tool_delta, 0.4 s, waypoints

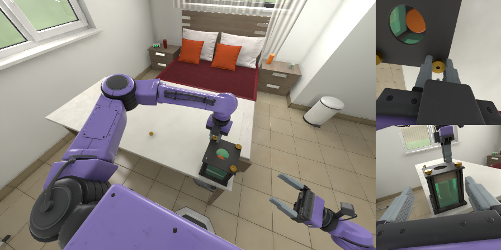R 330 503 115, -77 -4 63, 63 0 77, 94. L 128 506 334, 0 100 0, -89 0 46, 24. Base. Camera 692, 0 77 63, 100 0 0

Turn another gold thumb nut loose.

R500500500 L500500500499500385497 B500500500
